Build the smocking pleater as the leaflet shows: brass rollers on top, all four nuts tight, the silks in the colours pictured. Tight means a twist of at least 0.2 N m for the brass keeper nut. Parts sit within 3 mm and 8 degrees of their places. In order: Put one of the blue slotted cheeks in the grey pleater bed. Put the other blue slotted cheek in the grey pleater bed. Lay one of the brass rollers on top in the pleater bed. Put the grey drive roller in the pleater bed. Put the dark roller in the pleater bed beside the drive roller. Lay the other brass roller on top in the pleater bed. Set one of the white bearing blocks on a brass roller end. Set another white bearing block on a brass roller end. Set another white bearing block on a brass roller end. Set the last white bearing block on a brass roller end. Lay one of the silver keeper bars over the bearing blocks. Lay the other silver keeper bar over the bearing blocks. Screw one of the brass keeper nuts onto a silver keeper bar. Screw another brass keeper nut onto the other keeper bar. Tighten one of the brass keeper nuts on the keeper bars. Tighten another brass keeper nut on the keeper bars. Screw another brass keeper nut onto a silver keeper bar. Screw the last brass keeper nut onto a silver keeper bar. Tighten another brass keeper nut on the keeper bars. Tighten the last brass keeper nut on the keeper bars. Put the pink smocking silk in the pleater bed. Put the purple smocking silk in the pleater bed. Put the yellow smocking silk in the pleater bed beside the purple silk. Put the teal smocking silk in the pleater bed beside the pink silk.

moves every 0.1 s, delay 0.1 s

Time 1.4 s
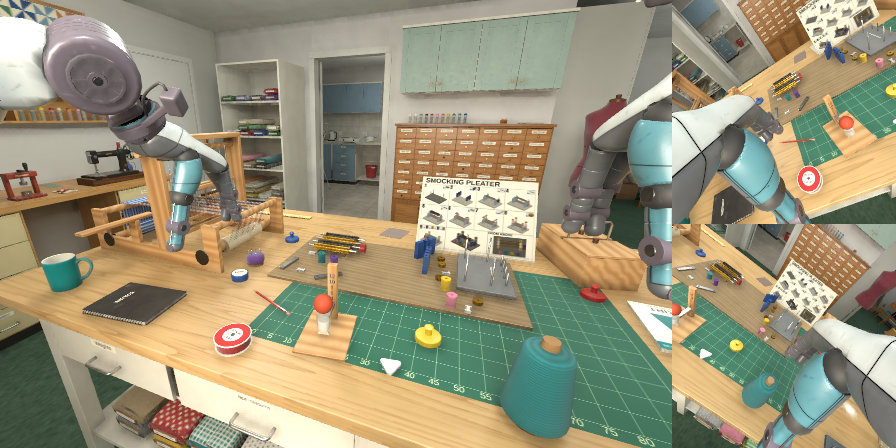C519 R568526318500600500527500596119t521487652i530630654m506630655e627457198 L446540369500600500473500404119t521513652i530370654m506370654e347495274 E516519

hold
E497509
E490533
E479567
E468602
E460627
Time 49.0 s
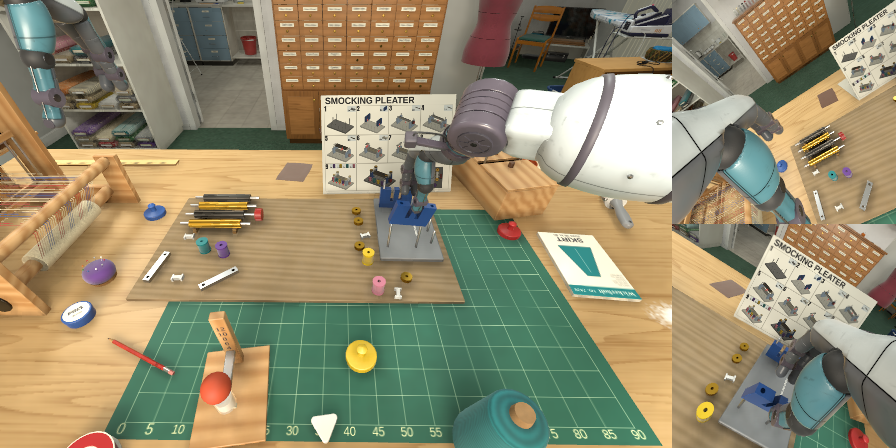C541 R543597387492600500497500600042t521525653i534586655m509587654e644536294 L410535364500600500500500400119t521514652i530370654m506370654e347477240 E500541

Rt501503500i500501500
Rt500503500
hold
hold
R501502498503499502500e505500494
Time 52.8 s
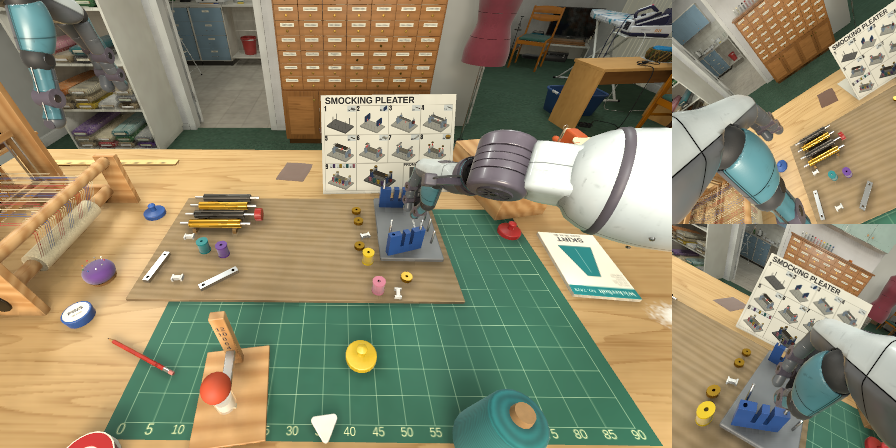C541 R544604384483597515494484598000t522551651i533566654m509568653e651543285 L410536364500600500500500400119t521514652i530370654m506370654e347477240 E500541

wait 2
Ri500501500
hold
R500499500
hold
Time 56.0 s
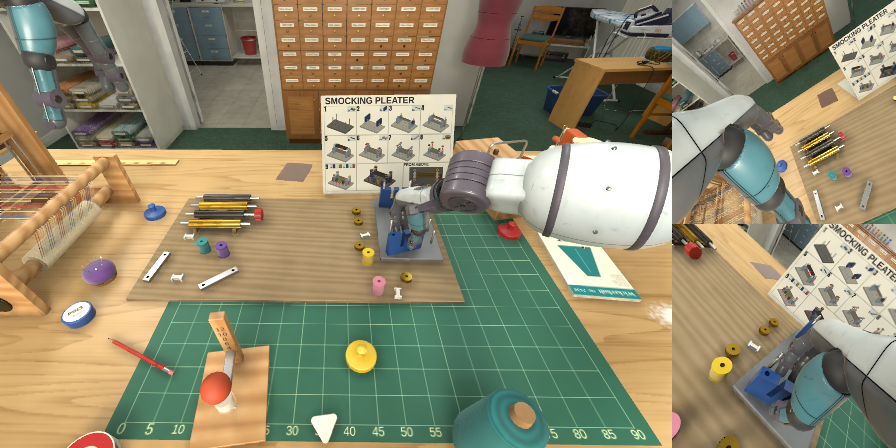C541 R543624385500600501472499596035t521530653i534586655m509586655e643545295 L410536364500600500500500400119t521514652i530370654m506370654e347477240 E500541

Rt501506500i500495500m500494500
hold
Rt500505500i500495500m500494500
Rt500504500i500495500m500494500
Rt500504500i500495500m500494500
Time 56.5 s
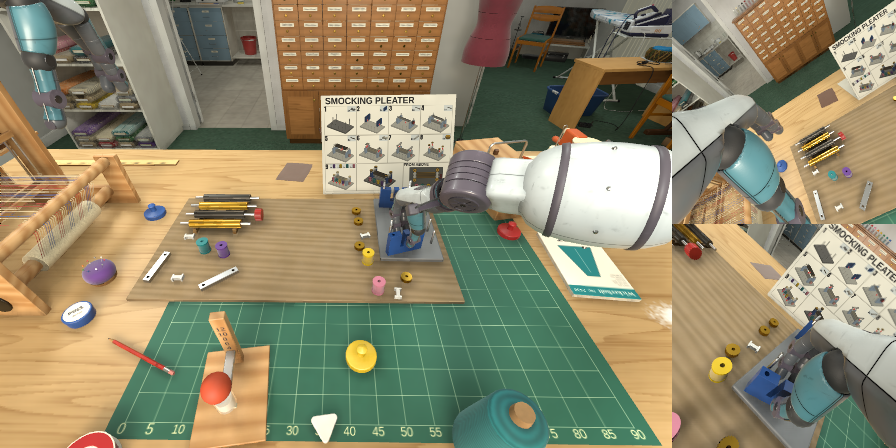C541 R543624385500600501472499596024t522536653i534581655m509580655e643545295 L410536364500600500500500400119t521514652i530370654m506370654e347477240 E500541

Rt500504500i500495500m500494500
Rt500504500i500495500m500494500
Rt500502500i500495500m500499499
Rt500505498i499498499m500497498
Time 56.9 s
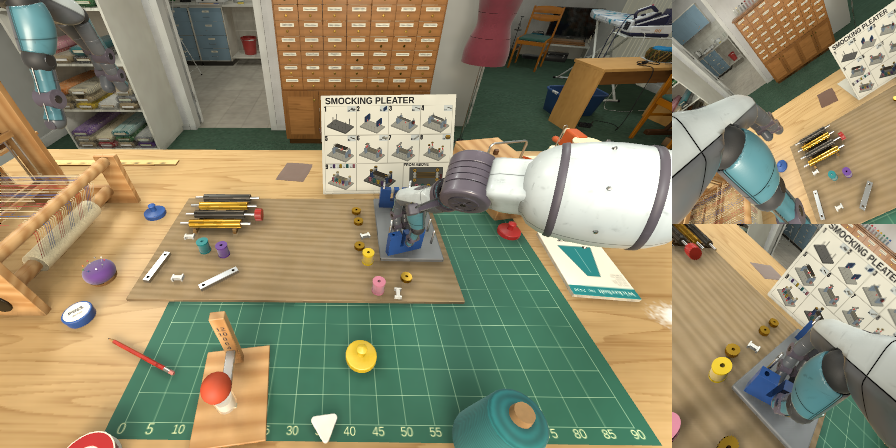C541 R543624385500600501472499596014t522540654i534574655m509574655e643545295 L410536364500600500500500400119t521514652i530370654m506370654e347477240 E500541

Rt501516495i498494498m500492496
Rt502521493i498492497m499489496
Ri499491497m499490496
Rm499490496
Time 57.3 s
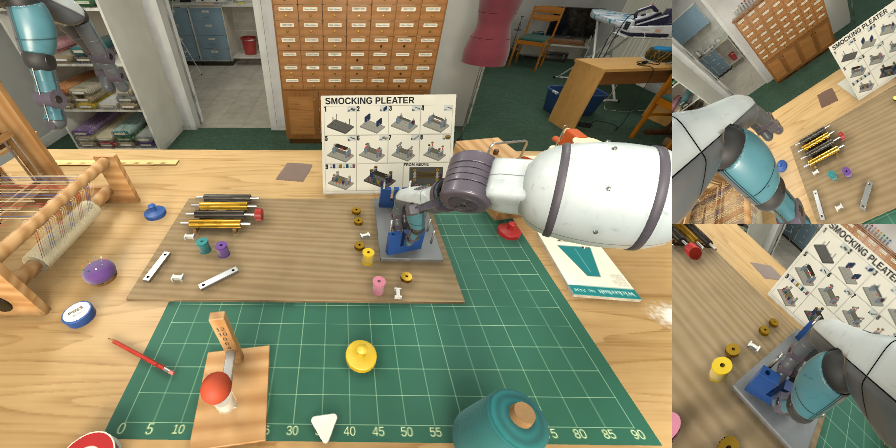C541 R543624385500600501472499596010t522542653i533573654m509572654e643545294 L410536364500600500500500400119t521514652i530370654m506370654e347477240 E500541

hold
hold
R500495499
R500491499
R500486500t501521493i498491496m499489495
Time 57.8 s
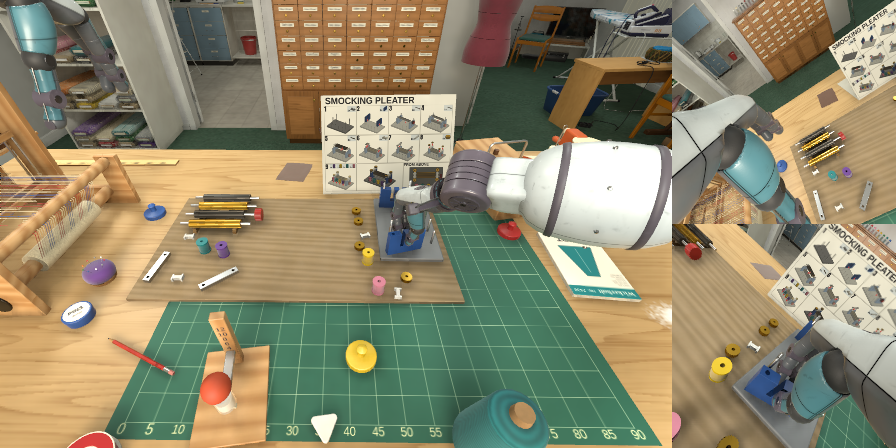C541 R543624384500600501472499596010t522542653i534573654m509572655e644545294 L410536364500600500500500400119t521514652i530370654m506370654e347477240 E500541

R500484500t501519494i498491497m499490496
R501479500t502522493i498490497m499489495e501488499
R501476499t502525491i498488496m499488494
R500473500t502527490i498487495m499486493
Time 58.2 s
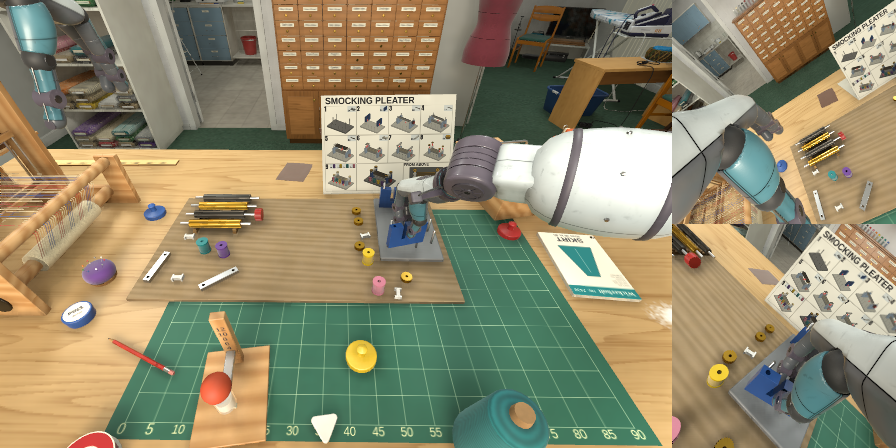C541 R543617384500600501472499596009t522543653i533573655m509572655e644542294 L410536364500600500500500400119t521514652i530370654m506370654e347477240 E500541

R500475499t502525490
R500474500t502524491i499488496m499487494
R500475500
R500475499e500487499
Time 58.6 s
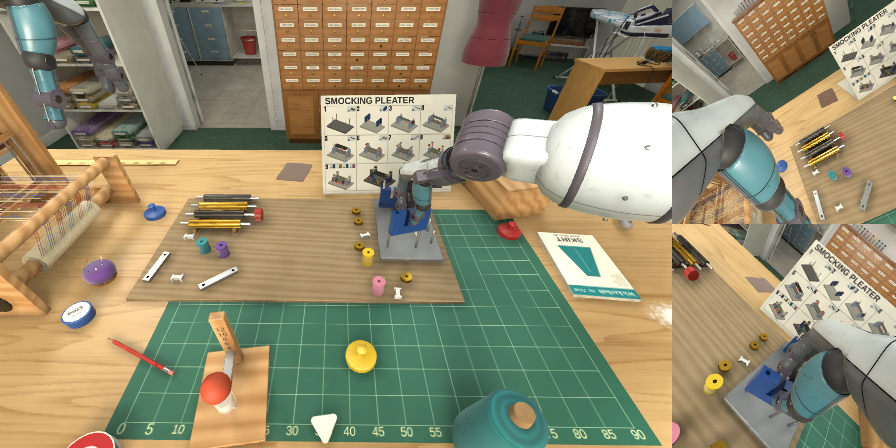C541 R543606384500600501472499596009t522543653i533573654m509572655e645538293 L410536364500600500500500400119t521514652i530370654m506370654e347477240 E500541

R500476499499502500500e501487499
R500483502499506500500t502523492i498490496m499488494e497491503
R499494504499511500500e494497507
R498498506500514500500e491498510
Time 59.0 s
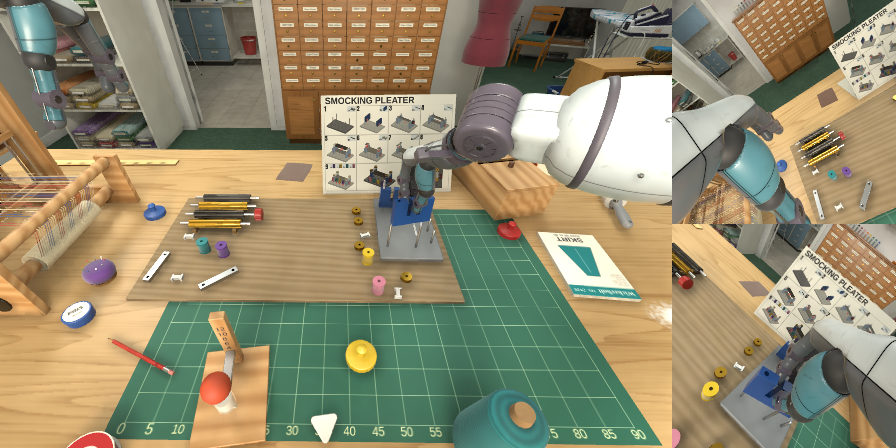C541 R543599385500600500477500597009t522543653i534573654m509572654e645534293 L410536364500600500500500400119t521514652i530370654m506370654e347477240 E500541

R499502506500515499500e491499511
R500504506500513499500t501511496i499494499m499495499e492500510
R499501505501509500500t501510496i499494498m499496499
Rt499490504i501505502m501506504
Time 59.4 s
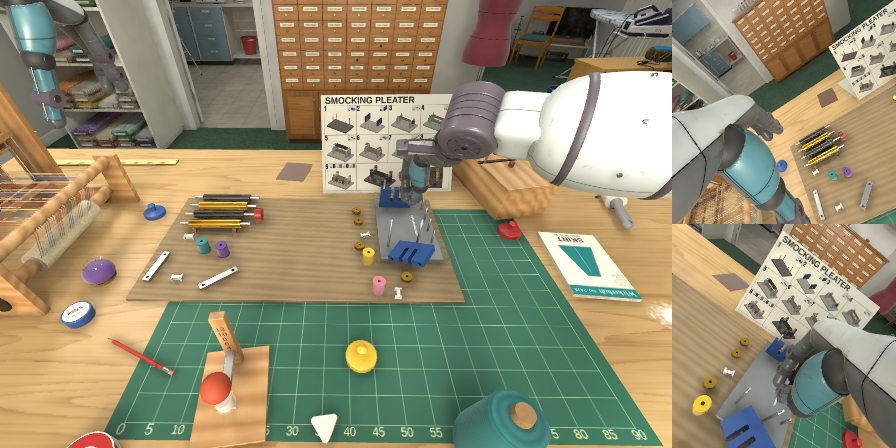C541 R542598387500600500496500600000t523555650i533567653m508564651e641533296 L410536364500600500500500400119t521514652i530370654m506370654e347477240 E500541

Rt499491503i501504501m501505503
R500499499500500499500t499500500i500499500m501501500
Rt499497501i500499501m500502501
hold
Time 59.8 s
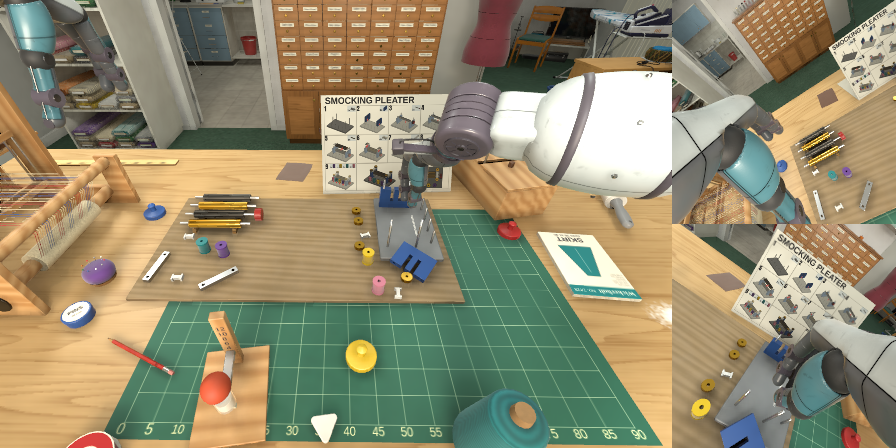C541 R542598387500600501498499600000t522550652i533569654m509567653e641533298 L410535364500600500500500400119t521514652i530370654m506370654e347477240 E500541

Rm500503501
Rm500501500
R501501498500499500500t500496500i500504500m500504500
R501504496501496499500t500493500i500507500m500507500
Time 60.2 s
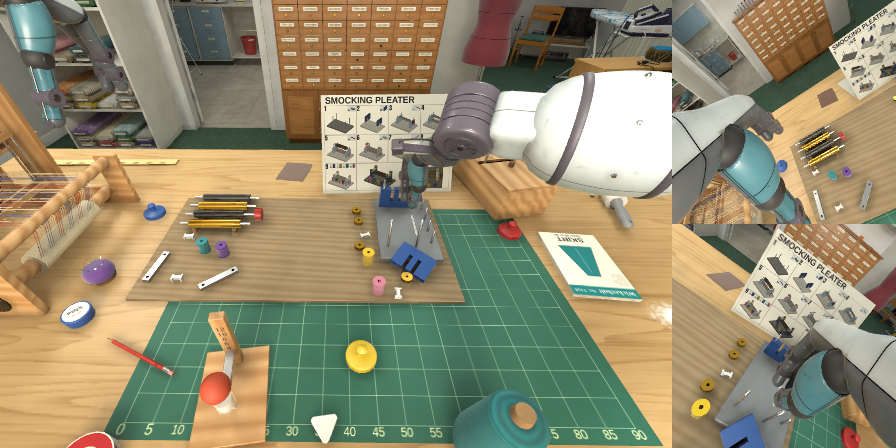C541 R542598387500600501498499600003t521546653i533569655m509570654e640533298 L410535364500600500500500400119t521514652i530370654m506370654e347477240 E500541

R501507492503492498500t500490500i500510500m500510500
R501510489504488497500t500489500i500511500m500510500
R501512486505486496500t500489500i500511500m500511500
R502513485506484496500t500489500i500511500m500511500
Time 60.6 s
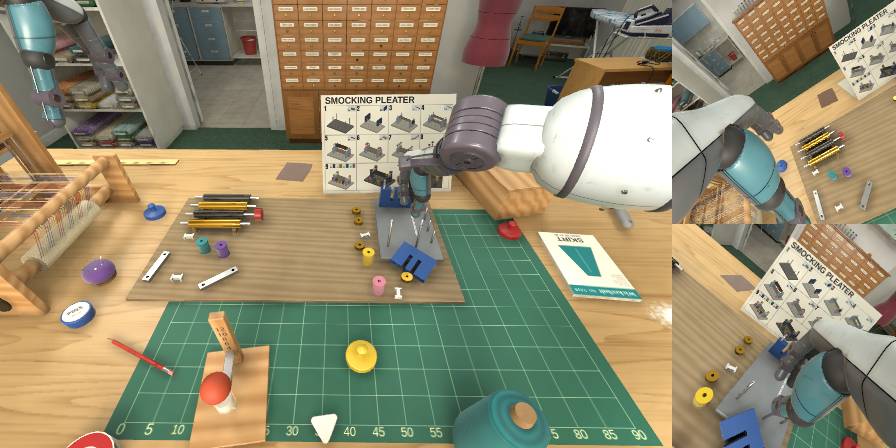C541 R543601384504600505485495599026t521535653i533581655m509581654e643534295 L410535364500600500500500400119t521514652i530370654m506370654e347477240 E500541

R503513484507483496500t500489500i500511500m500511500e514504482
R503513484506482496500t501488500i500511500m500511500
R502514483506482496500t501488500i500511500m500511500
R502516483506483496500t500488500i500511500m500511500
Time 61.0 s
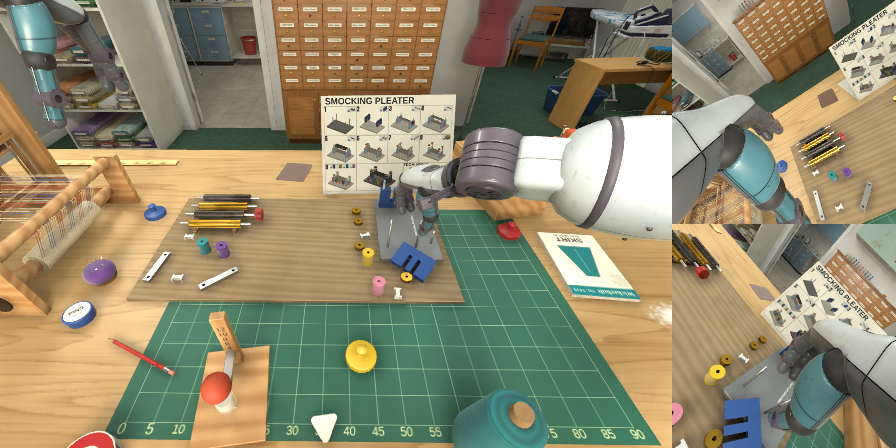C541 R544607378508599515461489592054t521521653i533595655m509595654e648537289 L410536364500600500500500400119t521514652i530370654m506370654e347477240 E500541

R502515483506483496500t500488500i500511500m500511500
R503513484506483496500t500489500i500511500m500511500
R503514484506483496500t500489500i500511500m500511500
R502514484506483496500t500489500i500511500m500511500
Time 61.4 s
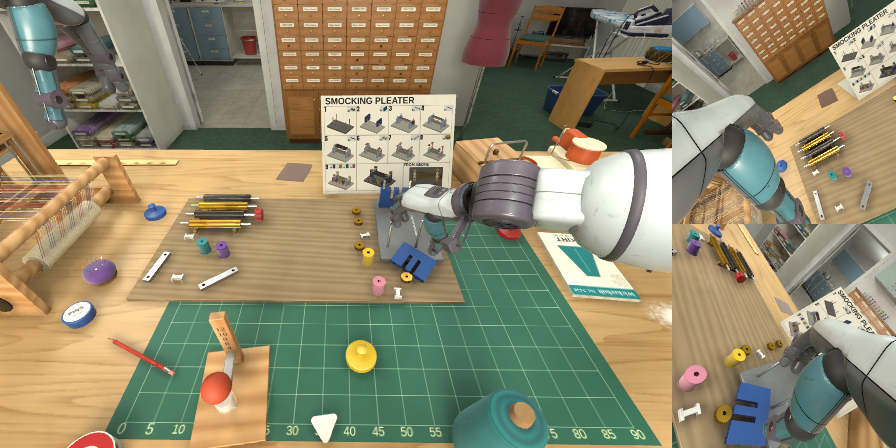C541 R545613372509596526440484578082t521507653i533609655m509609655e653540282 L410536364500600500500500400119t521514652i530370654m506370654e347477240 E500541

R502515486506483496500t500490500i500509500m500509500e509500486
R502516489505485496500t500494500
R503517494503489497500
R503518499502494498500
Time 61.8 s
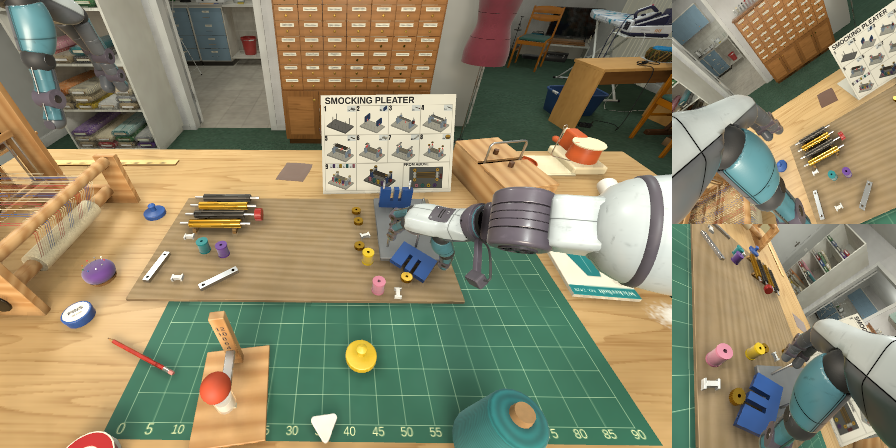C541 R545617367508593535425482563103t521496653i533620655m509619655e657541276 L410536364500600500500500400119t521514652i530370654m506370654e347477240 E500541

R502515503
R501508502500499500500
hold
hold
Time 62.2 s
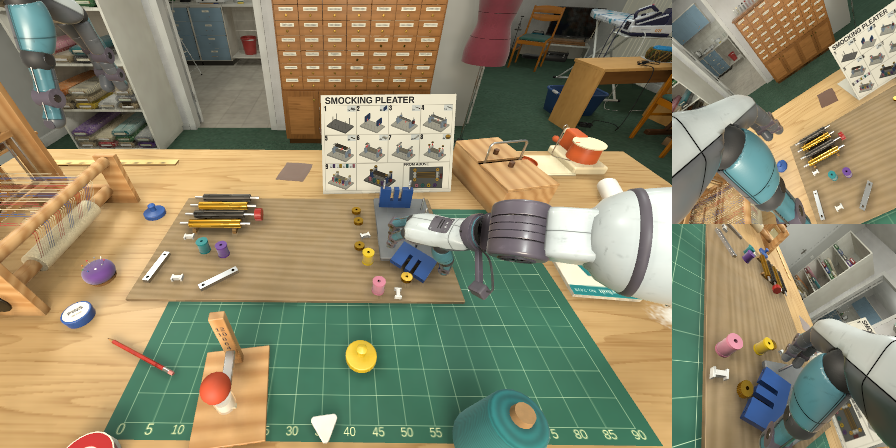C541 R546623367507593537421483558104t521496653i533620655m509620655e657543275 L410535364500600500500500400119t521514652i530370654m506370654e347477240 E500541

hold
hold
hold
R500507504
R500514506
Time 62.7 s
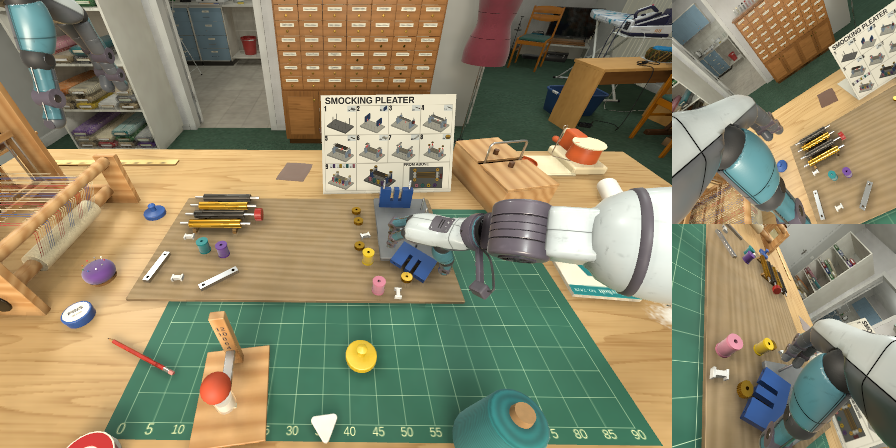C541 R546623367507593537421483558104t521496653i533620655m509620655e657543275 L410535364500600500500500400119t521514652i530370654m506370654e347477240 E500541

R501519508
R502518508
R501516507500500501500
R501513505
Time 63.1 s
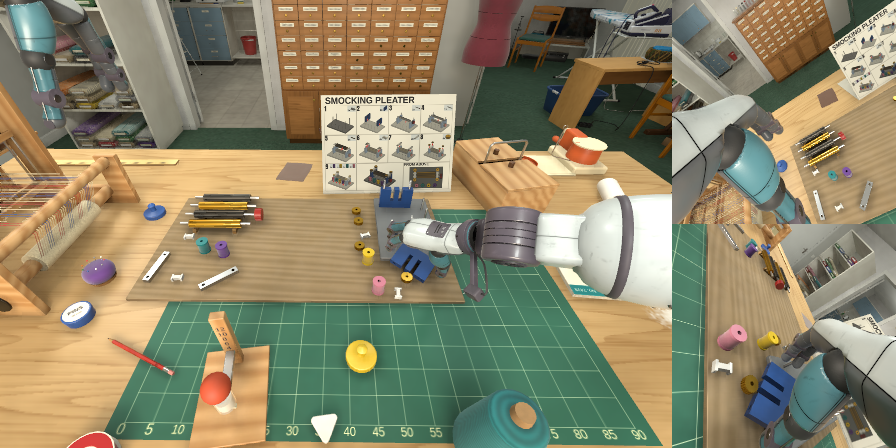C541 R546629370507593537421483559104t521496653i533620655m509620655e656546277 L410536364500600500500500400119t521514652i530370654m506370654e347477240 E500541

R501510504
R501509503
hold
R500503501
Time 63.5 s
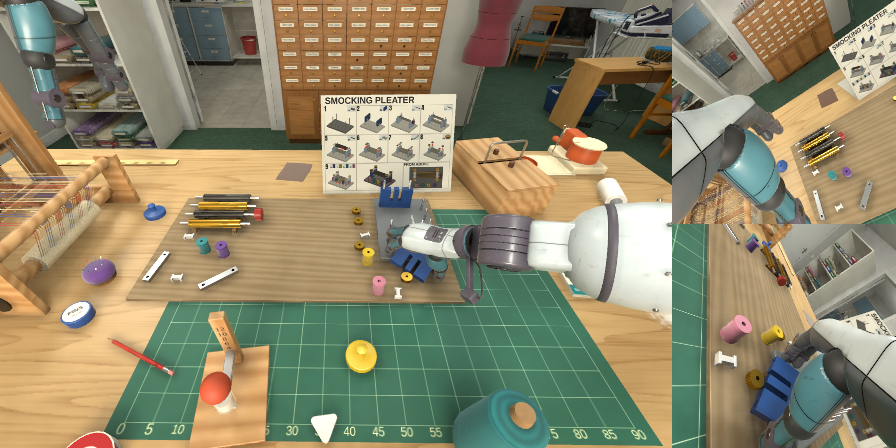C541 R547634372506593537421482558104t521496653i533620655m509620655e655548279 L410535364500600500500500400119t521514652i530370654m506370654e347477240 E500541

hold
Rt501504500i500498500m500497500
Rt501507500i500495500m500493500
Rt501511500i500492500m500490500
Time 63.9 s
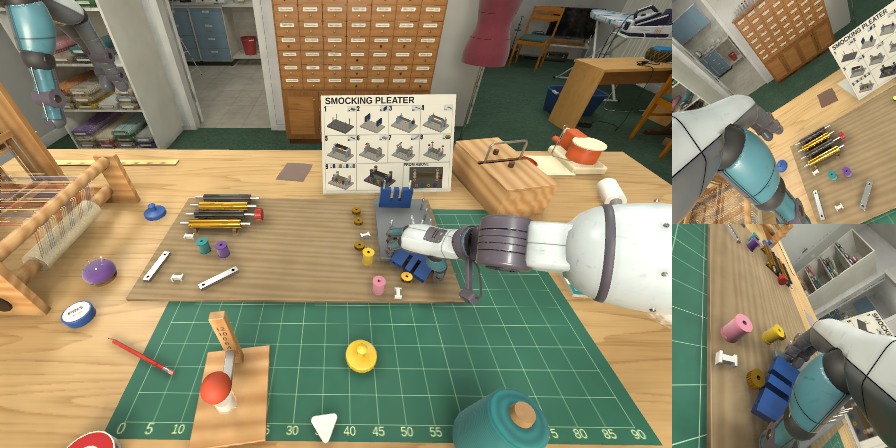C541 R547634372507593537421483559102t521496653i533619655m509618655e655548279 L410536364500600500500500400119t521514652i530370654m506370654e347477240 E500541

Rt501507501i500490500m500495500
Rt501506501i500497500m500502500
Rt501501501i500497500
Rt501507501i500499500m500497500
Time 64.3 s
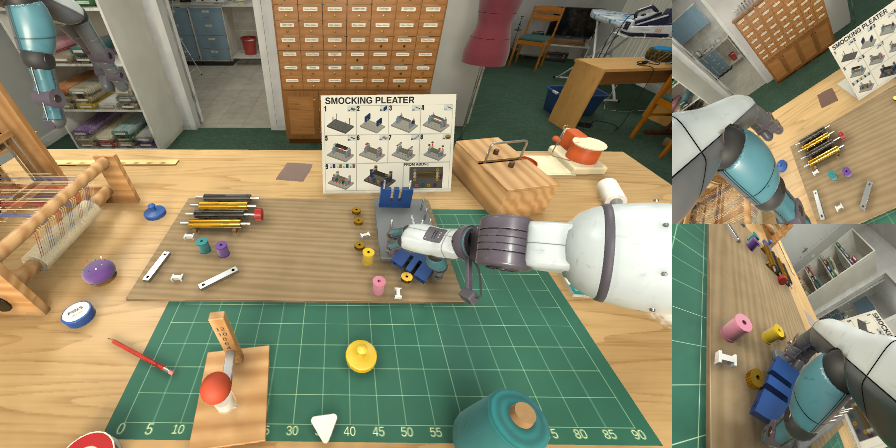C541 R547634372507593537421483559090t520502653i533612655m509614655e655548279 L410536364500600500500500400119t521514652i530370654m506370654e347477240 E500541

Rt502518500i500493500m500489499
Rt502529499i499487500m499484498
Rt503532498i499485500m499485498
Ri499484500m499484498
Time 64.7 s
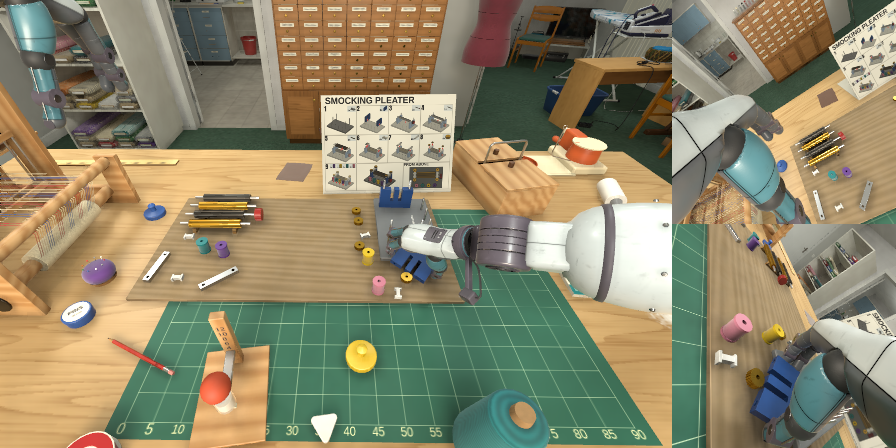C541 R547634372507593537421483559086t520504653i533611655m509611654e654548279 L410535364500600500500500400119t521514652i530370654m506370654e347477240 E500541

R500500500
R500497498
R500492497e501494498
R499483496e503490496
R499477495e503487496
R497473493
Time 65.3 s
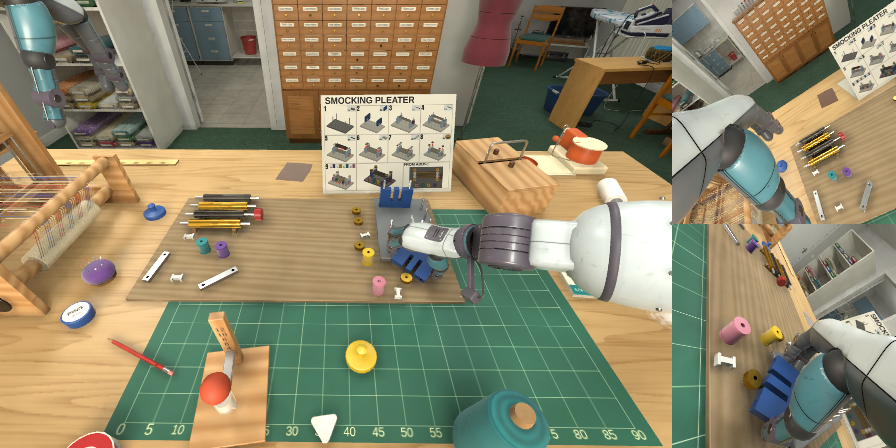C541 R547631371506593537421482558086t522505654i533611655m509611654e655547278 L410536364500600500500500400119t521514652i530370654m506370654e347477240 E500541

R496471492t500531498
R491469489
R486472485499501501500
R480477489496502505500
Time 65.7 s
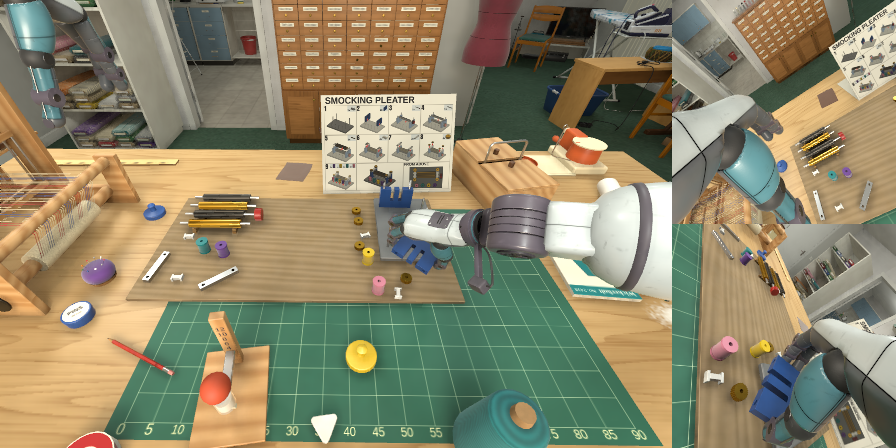C541 R545620368506593537421482559086t521505654i533611655m509611654e657542276 L410535364500600500500500400119t521514652i530370654m506370654e347477240 E500541

R477484495492504509500e493493511
R476491502490505511500e491496515
R477495505490506512500e490499515
R477498506490506512500
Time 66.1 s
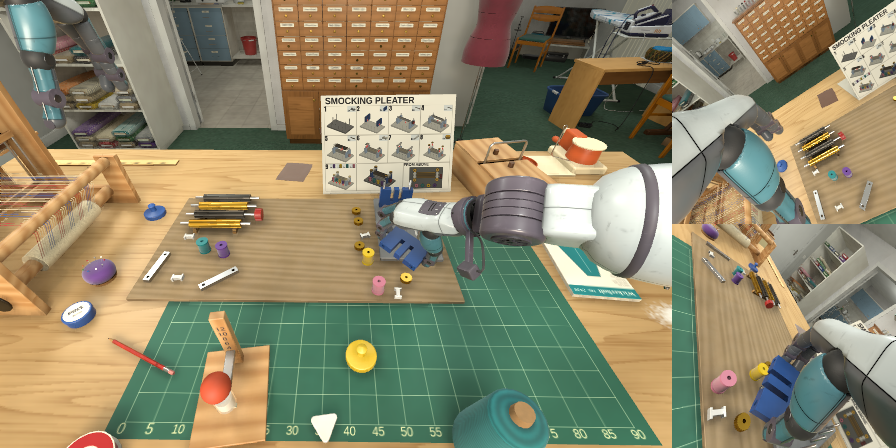C541 R536613365498596529426479564086t521505654i533611655m509611654e655539280 L410535364500600500500500400119t521514652i530370654m506370654e347477240 E500541

R477497506490506513500
R477498505490506513500
R477497506490506513500
R477497505490506512500
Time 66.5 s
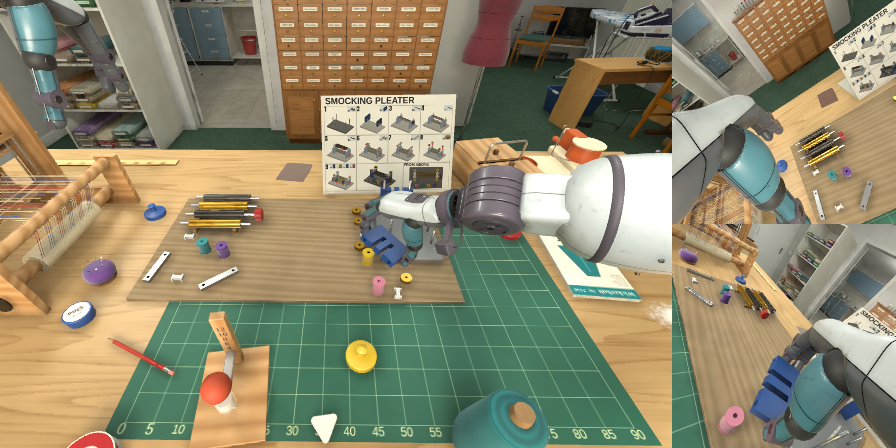C541 R526613367483597516436477573086t521505654i533611655m509611654e651541285 L410536364500600500500500400119t521514652i530370654m506370654e348477240 E500541

R478499505490506512500e491506512
R477498505491506513500e491507511
R478498506491506513500
R477498505490506513500
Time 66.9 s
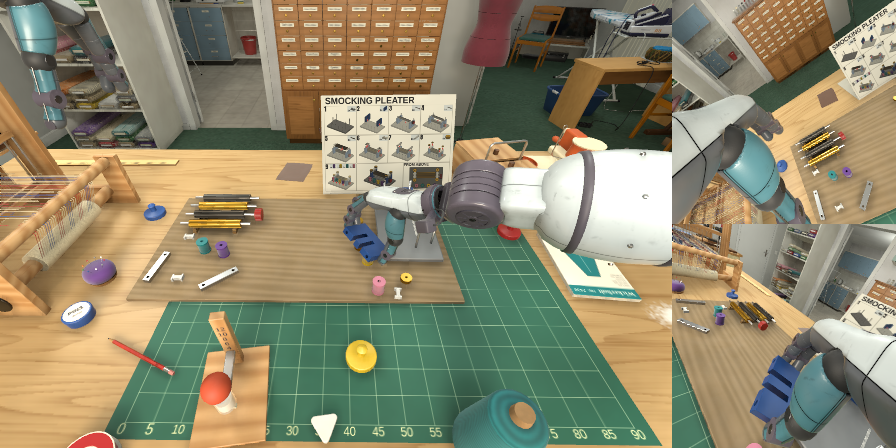C541 R516612368468595504446478581086t520505654i533611655m509611654e647544291 L410536364500600500500500400119t521514652i530370654m506370654e348477240 E500541

R478499505490506512500
R478499504490506512500
R478498505491506513500
R478499505491506513500
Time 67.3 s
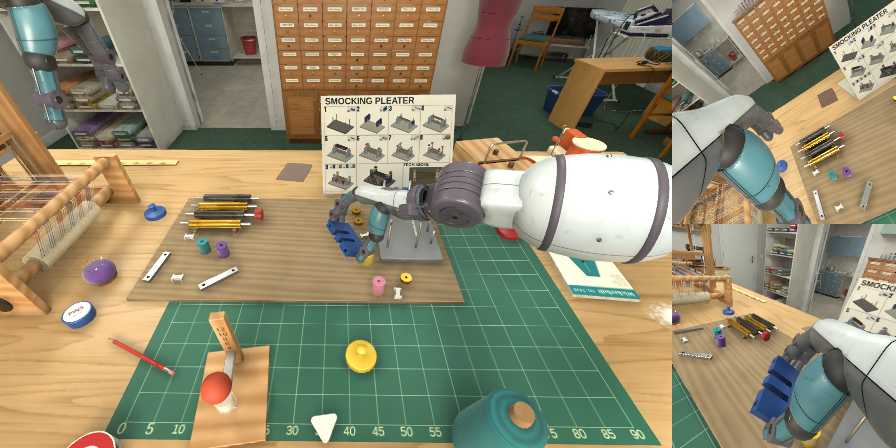C541 R506611370452588494456482588086t520505653i533611655m509611654e643549295 L410536364500600500500500400119t521514652i530370654m506370654e347477240 E500541

R477499504491506513500e490515509
R477499504490506512500
R478499504490506512500
R478499503490506512500
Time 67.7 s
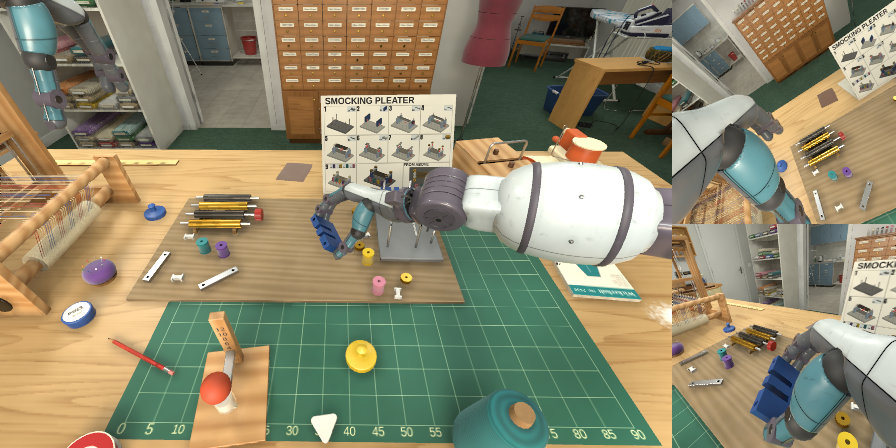C541 R496610372437576487467488593086t520505653i533611655m509611654e639554299 L410536364500600500500500400119t521514652i530370654m506370654e347477240 E500541

R480500503491506512500
R483499503493505510500
R488500502496503507500
R494500501498502503500
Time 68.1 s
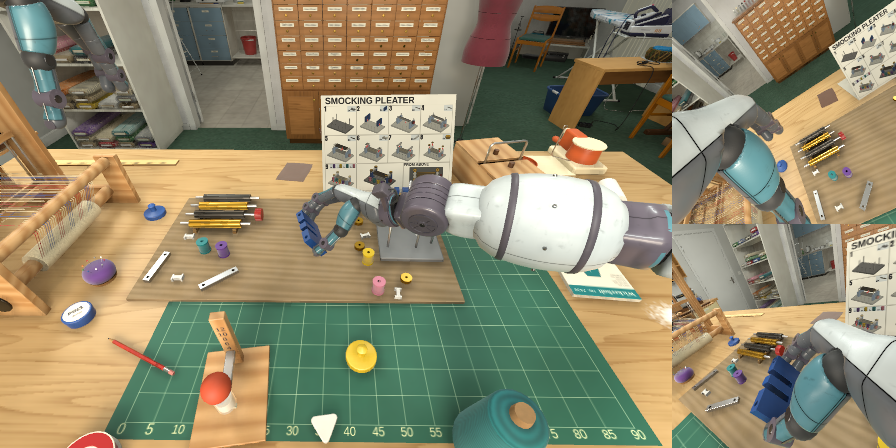C541 R487610373425564484475496597086t520505653i533611655m509611654e635562301 L410536364500600500500500400119t521514652i530370654m506370654e347477240 E500541

hold
hold
hold
hold
